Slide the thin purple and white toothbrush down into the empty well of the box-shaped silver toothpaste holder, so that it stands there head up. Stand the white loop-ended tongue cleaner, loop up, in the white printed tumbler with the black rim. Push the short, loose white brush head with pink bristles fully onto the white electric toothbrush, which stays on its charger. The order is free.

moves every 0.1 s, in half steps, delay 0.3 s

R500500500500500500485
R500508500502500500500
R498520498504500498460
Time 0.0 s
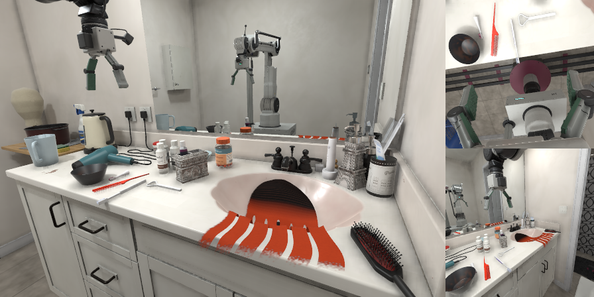C516 R417498417500600500587500451126e364431301

R494544498508500495460
R490572495515500491460
R486604493521500487460
R485630491525500486460
R483646489529500484473
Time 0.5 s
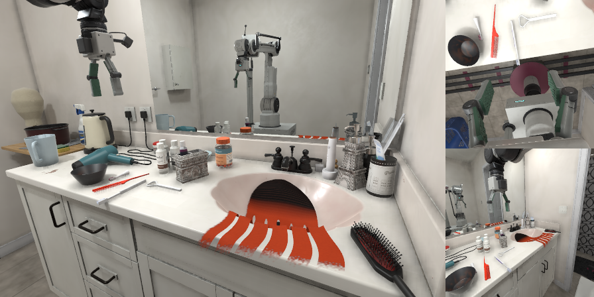C516 R417504417502600504587500451071e363432299

R481652489531500484500
R481654489531500484500
R479654489531500484500
R481652489531500484500
R481648489529500484500
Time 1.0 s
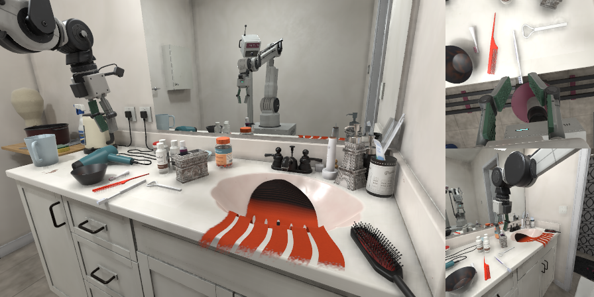C516 R413532415513596523587500451030e359433290

R485634489525500486500
R486616493519500489500
R490588493512500493500
R494560496
R498536498
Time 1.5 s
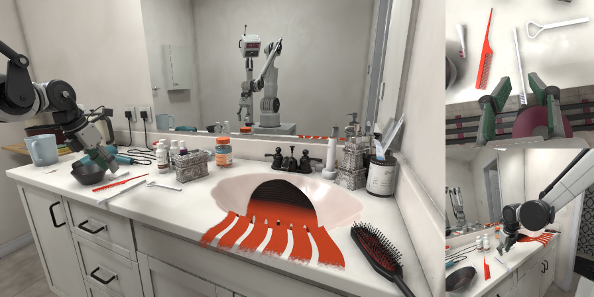C516 R410562414523588541587500451030e363432298

hold
hold
hold
hold
R500508500
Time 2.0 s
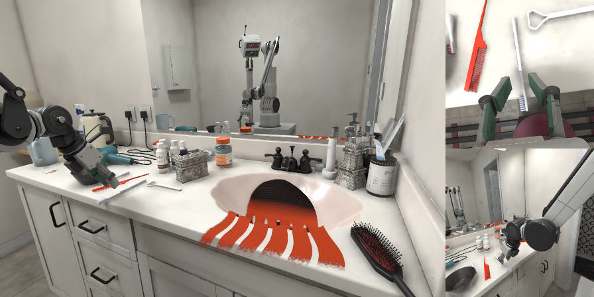C516 R409570413525587544587500451030e367431307

R500516500
R502530500
R502538498
R502540498
R502536498
R500526500
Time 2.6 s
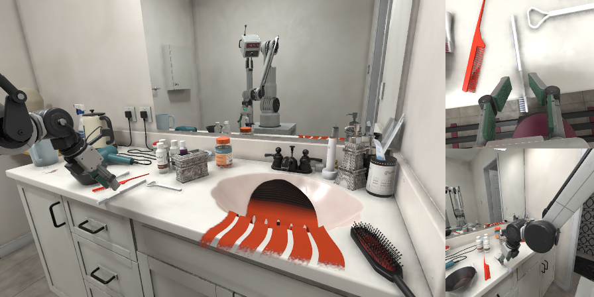C516 R409573413525587544587500451030e369431313

R500516500
R500508500
hold
hold
R500502500500500500490
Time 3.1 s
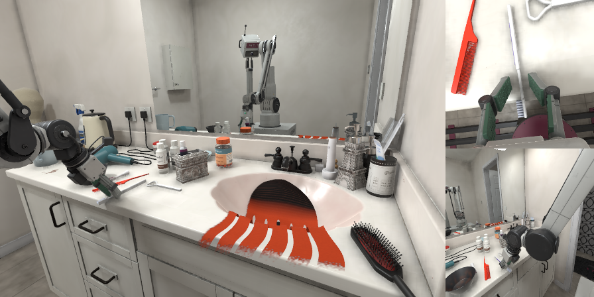C516 R410579413525587544587500451030e371432321

R500502500500500500490
R500502500500500500490
R500502500500500500477
hold
hold
hold
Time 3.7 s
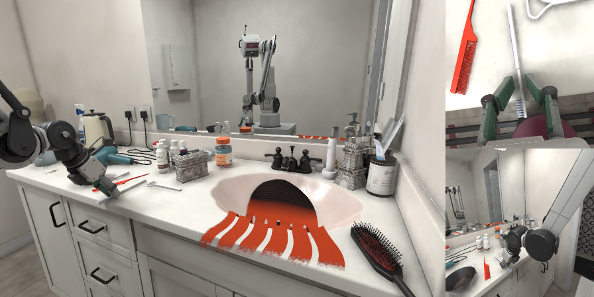C516 R410579413524587544587500451018e371432321

hold
R500496500
R500488500
R500470500
R500448500
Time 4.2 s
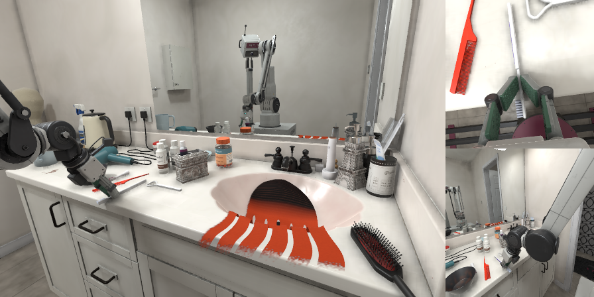C516 R410579413524587544587500451005e371432321

R500436500
R500436500
R500452500
hold
hold
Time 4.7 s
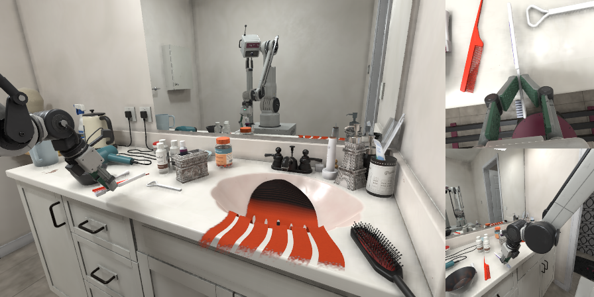C516 R410570413524587543587500451005e367431307

hold
hold
R508492503498494496500
R516482507497488490500
R531464514493478480500
R545448521490468471500
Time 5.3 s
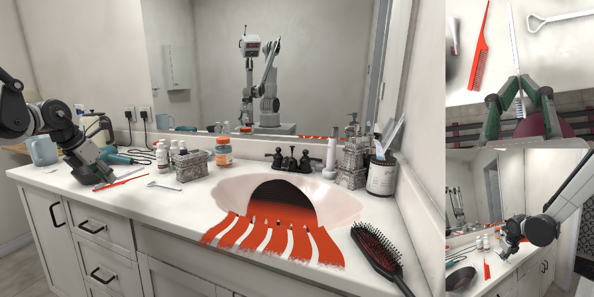C516 R410566413524587544587500451005e365431302

R562430530485456461500
R574418535481448453500
R582410537477442448500
R584406538473442446500
R584404540471442446500
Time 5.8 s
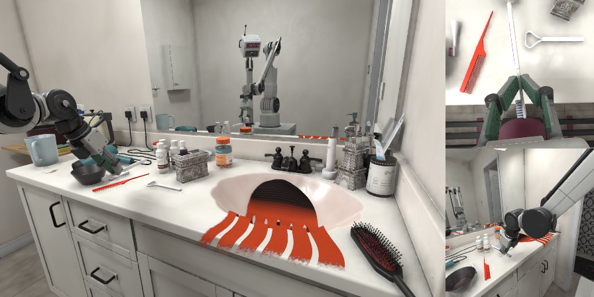C516 R418557417530585543594482470005e363432298

R584404540470442444500
R586404538469444446500
R586404538467444446500
R586406538466446446500
R584406540464446445500
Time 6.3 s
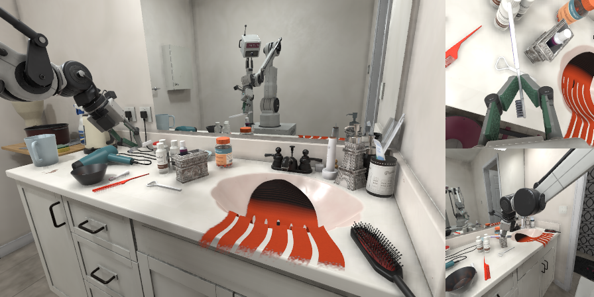C516 R434538424543580542584448515005e362432297

R581414541462448445500
R579422541460448445500
R575436543457450447500
R571450545455452447500
R563464546453454447500
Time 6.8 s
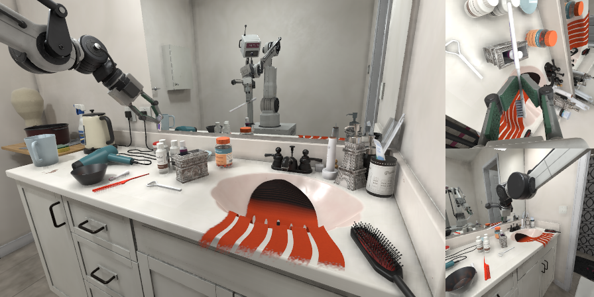C516 R451520432555573541547432557005e363431302

R559476546453454447500
R549484545451456449500
R541490543449456449500
R533498540447460448500
R526506536449462451500
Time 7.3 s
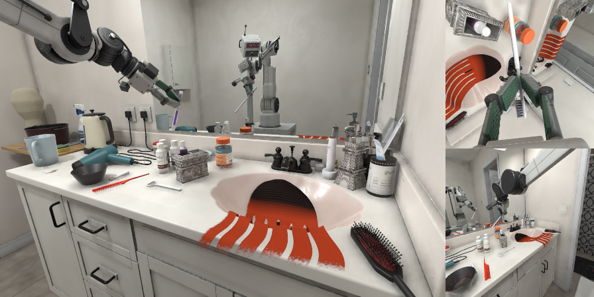C516 R465511441567563539499448585005e368431311

R520518529453468457500
R515530523460474465500
R509542517472482476500
R505548510481488485500
R504544506
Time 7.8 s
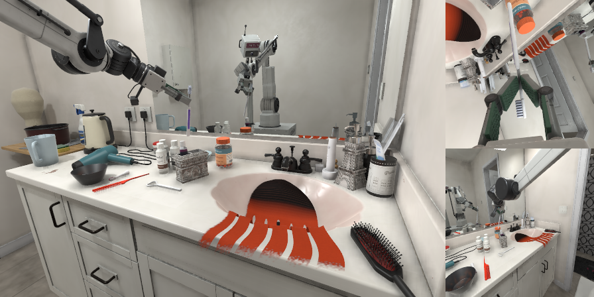C516 R471511448576553538464486592005e373432321

R502534502
R500522500
R500510500500500500500
hold
hold
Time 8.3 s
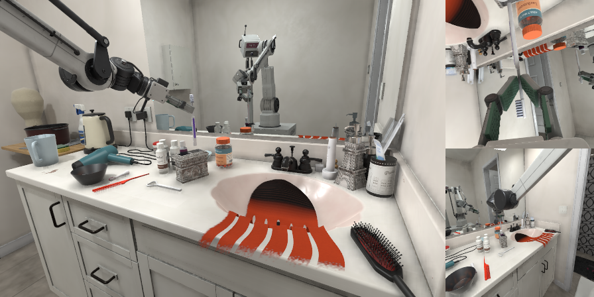C516 R472520450578550538457500590005e376433326

hold
R498506500
R498514500
R498534500
R500552500
R500572498
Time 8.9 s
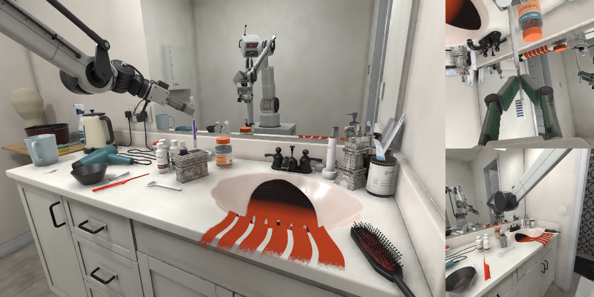C516 R472521450578550538457500590005e376433327

R500584500
R500590500
R500588500
R500574500
R498558498
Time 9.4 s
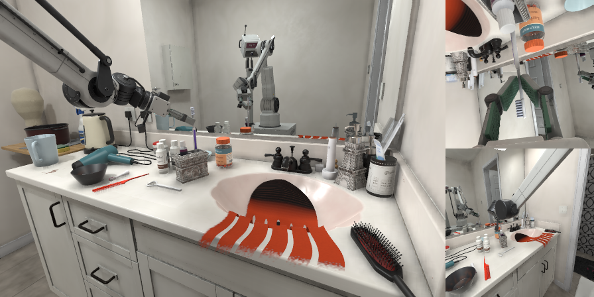C516 R472533450578549538457500590005e380435335

R498538500
R498522500
R500510500
hold
hold
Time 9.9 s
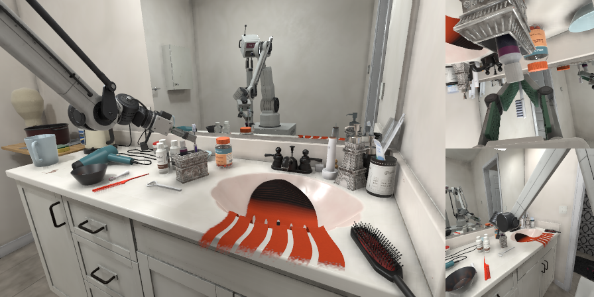C516 R472546450578550538457500590005e384438343

hold
R500502500500500500520
hold
hold
hold
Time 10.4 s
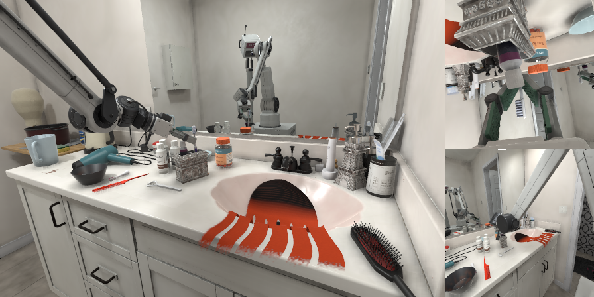C516 R472547450578550538457500590006e384438343

hold
hold
R498498498
R492494495
R481484491
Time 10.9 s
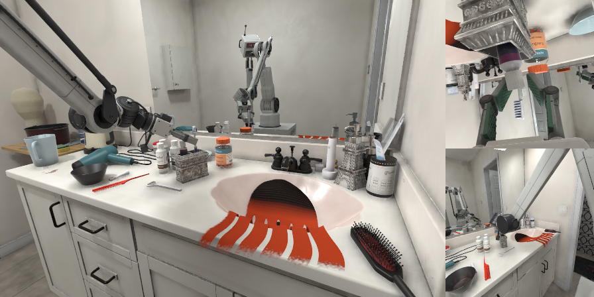C516 R472547450578550538457500590026e384438344

R465472486498500502500
R445462482496498502505
R423454481494496506500
R399458487489492509504
R380472496483488515500
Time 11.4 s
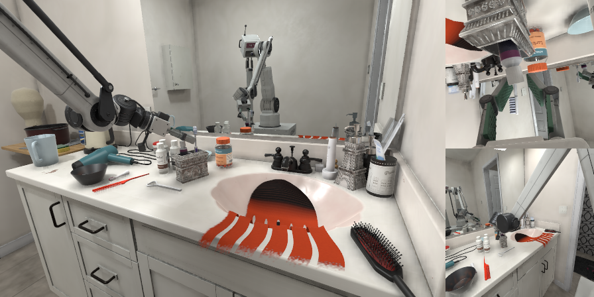C516 R469544449578550538456500590026e380436339

R367498511474480522500
R362524523466472528500
R362548531462464536500
R361568537459458539500
R361578539461454544500
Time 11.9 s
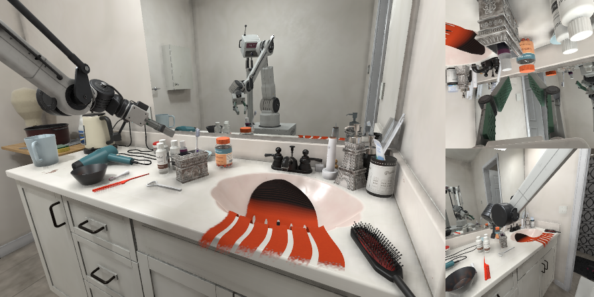C516 R447538448570561537449505586030e372432326

R361582543465452544500
R363584541469454542500
R369584539475456538500
R385580535482464533500
R408572530488474523500
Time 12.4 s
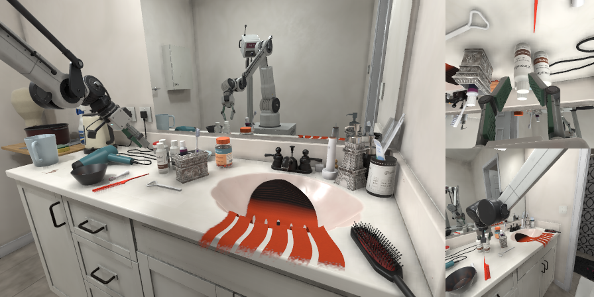C516 R419552455540585534425509566030e372434333

R437560520493484516500
R463546512
R484530505
R494516502
R498508502
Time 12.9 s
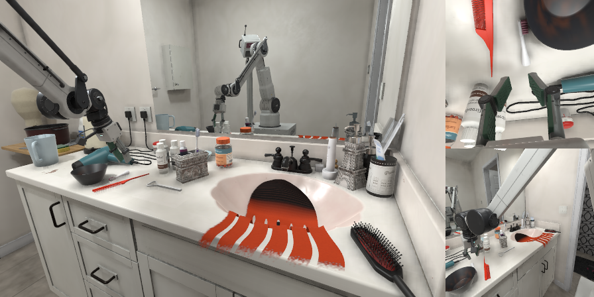C516 R399566461518594530413501549030e373437345

hold
hold
hold
R500508498
R502518498
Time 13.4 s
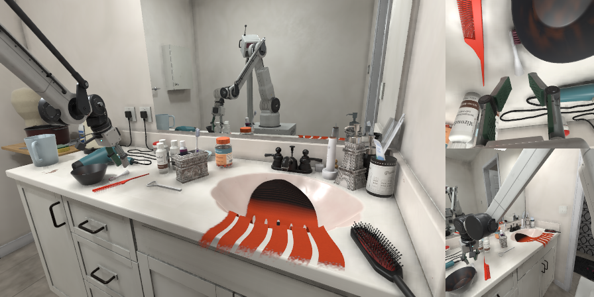C516 R398569462517594530412500548030e373438347

R502532498
R502542500
R500542500
R500538500
R500526498
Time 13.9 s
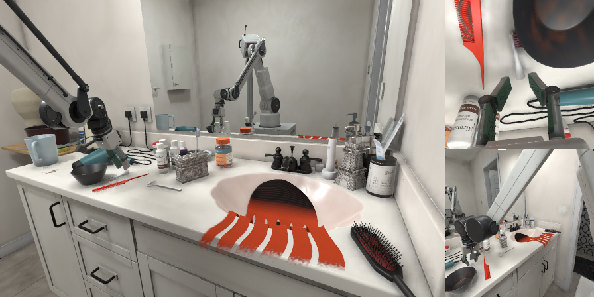C516 R398574461517594530412500548030e374439350

R500518500
hold
hold
hold
R500502500500500500470
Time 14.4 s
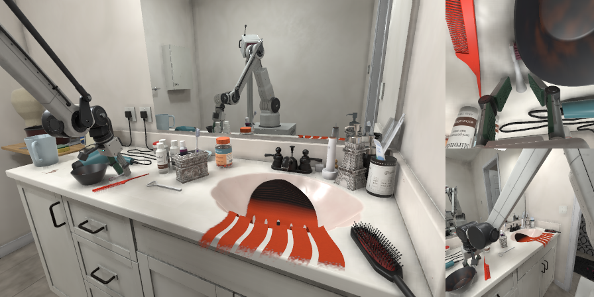C516 R398579461517594530412500548030e374440354

hold
hold
hold
hold
hold
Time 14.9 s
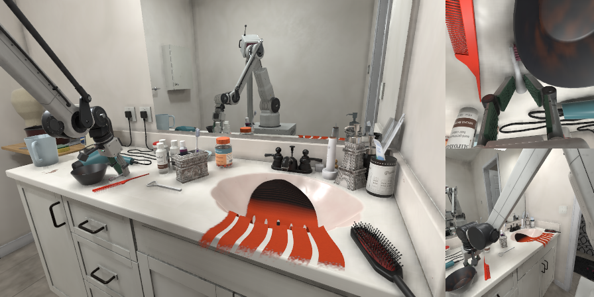C516 R398579461516594530412500548016e374441354

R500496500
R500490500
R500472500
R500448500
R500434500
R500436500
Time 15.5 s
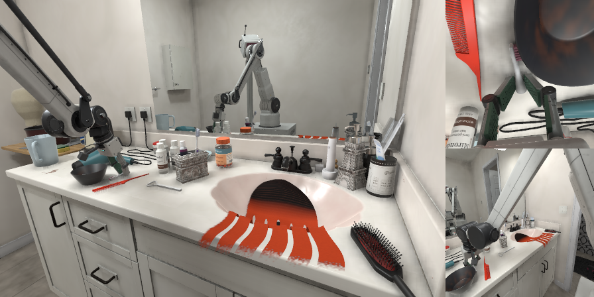C516 R398578461517594530412500548016e374440353

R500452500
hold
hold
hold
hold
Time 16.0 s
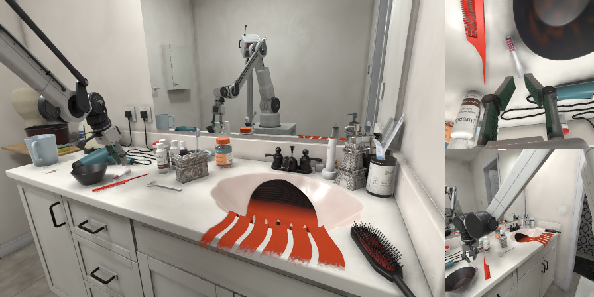C516 R398567461517594530412500548017e373437344

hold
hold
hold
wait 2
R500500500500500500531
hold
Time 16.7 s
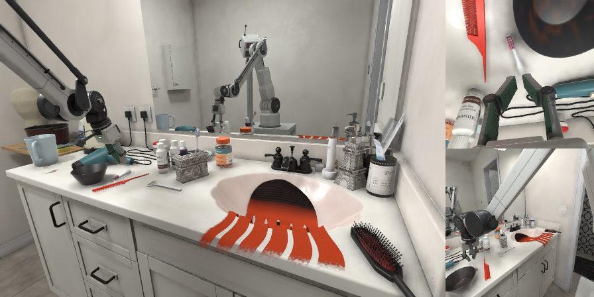C516 R398566461517594530412500548000e373437344

hold
hold
hold
hold
hold
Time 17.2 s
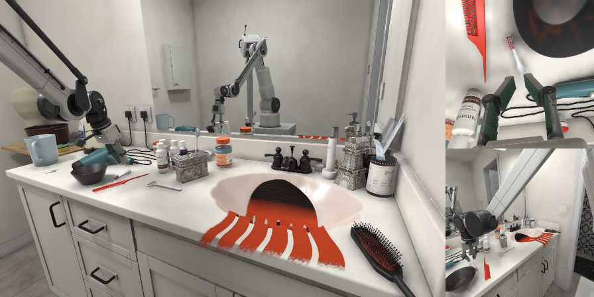C516 R398566461517594530412500548030e373437344

R502508504500496500500
R503522508500490500500
R507540512500482500500
R507556514500478500500
R505558512500482500500
R503550508
R502536504
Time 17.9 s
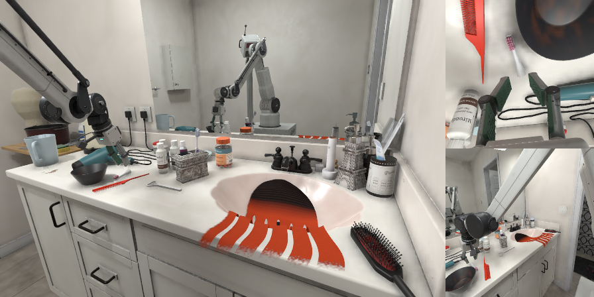C516 R399570463515594531410500543031e374438349

R500522500500498500500
R500512500
hold
hold
R500502500500500500490
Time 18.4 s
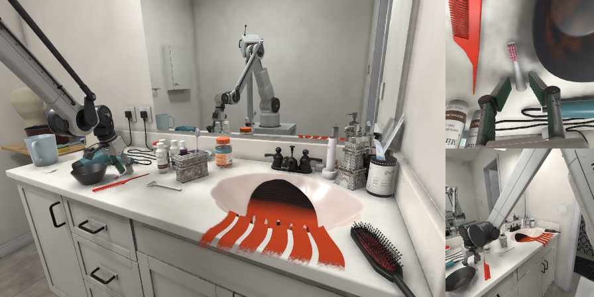C516 R399579464513594532407500537031e375441355

R500502500500500500490
R500502500500500500470
hold
hold
hold
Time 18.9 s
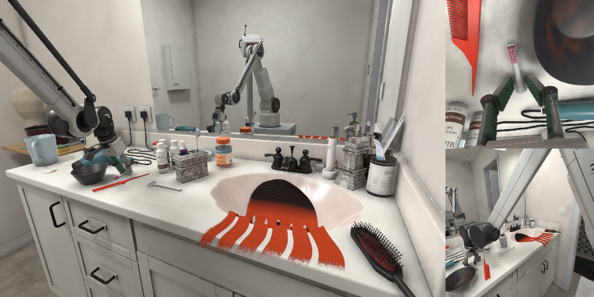C516 R399579464513594532407500537020e375441355

hold
R500494500
R500486500
R500464500
R500442500
R500434500
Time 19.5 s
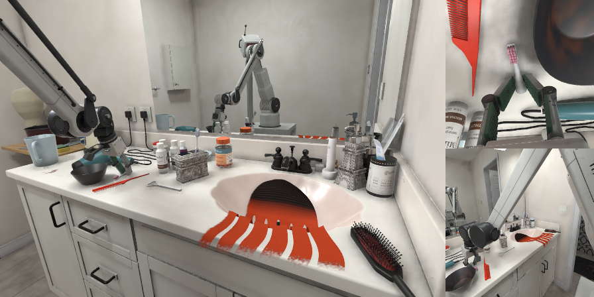C516 R399579464513594532407500537017e375441354

R500438500500500500500
R500460500
R500478500
hold
hold
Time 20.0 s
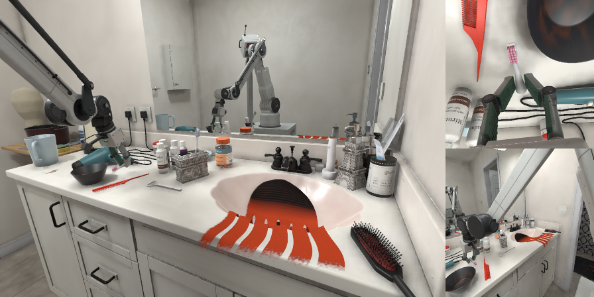C516 R399568464513594532407500537017e374438346

hold
R512492497500508500500
R525484490502516500500
R551466479506532502500
R574448469512548503500
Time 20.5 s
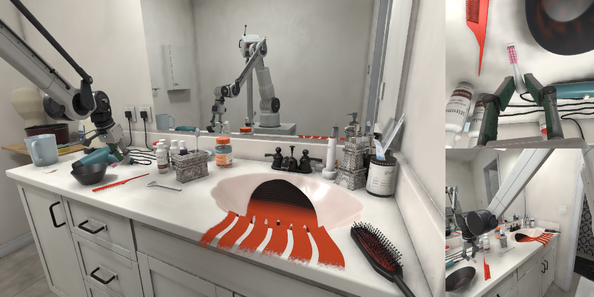C516 R400566464513594532407500537017e374437345

R601430459516566503500
R617418452520576503500
R628412448524582504500
R630410446528584506500
R632408445530584504500
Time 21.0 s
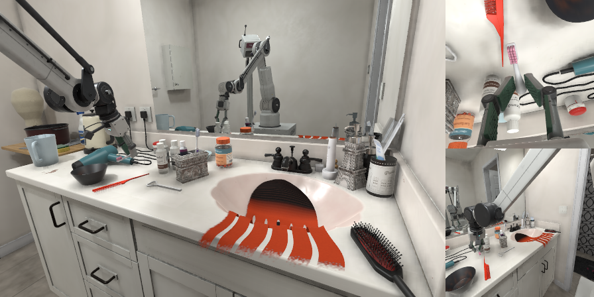C516 R415556458522592533425494566017e374434335

R632408445534584504500
R632408445536582504500
R632408445540582505500
R634412447542580507500
R638418451544578507500
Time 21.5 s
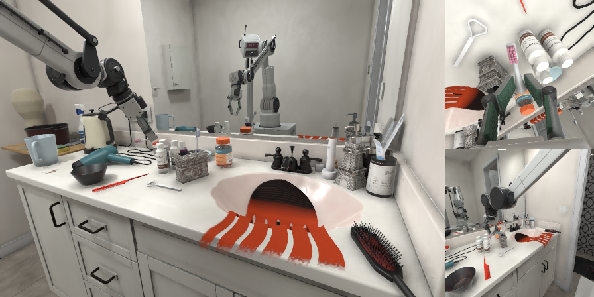C516 R441537446537586535473474593017e372432320

R643432457546576505500
R649446466548574505500
R656466474552572505500
R662482481556572506500
R665492487558570506500
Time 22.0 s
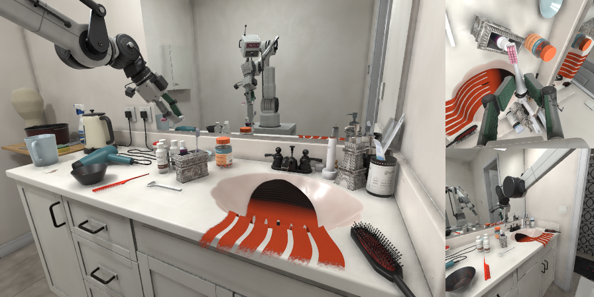C516 R469522437552578535525447581017e371431315

R667496489560568506500
R667498491562564506500
R669500489564562506500
R667502491566560508500
R665506493568558508500
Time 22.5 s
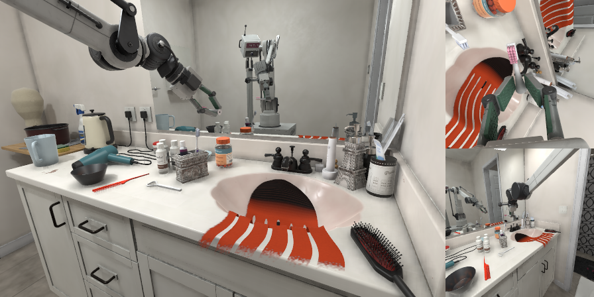C516 R502519433565567536557426534017e381433324

R665510497570556509500
R663516497572552507500
R660520499574550507500
R658522500576548507500
R658524502578546507500
